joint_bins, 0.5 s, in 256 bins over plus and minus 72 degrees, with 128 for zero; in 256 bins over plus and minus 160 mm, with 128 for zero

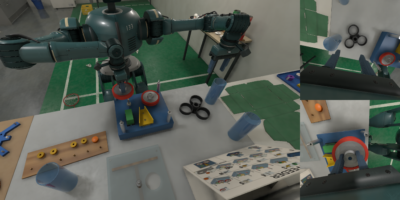R joints 109 25 -97 123 -75 82 2, 317 -45 218, 0 0 -100, -100 -5 0, 35. L joints 105 73 -85 98 97 -109 22, 417 412 293, 0 0 -100, -7 -100 0, 60. Torso joints 358. Base. Camera 826 -76 693, -62 22 -76, 32 95 1

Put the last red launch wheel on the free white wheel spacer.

124 121 124 128 122 123 134 0 128 128 128 128 128 128 128 138 127 128 128 128
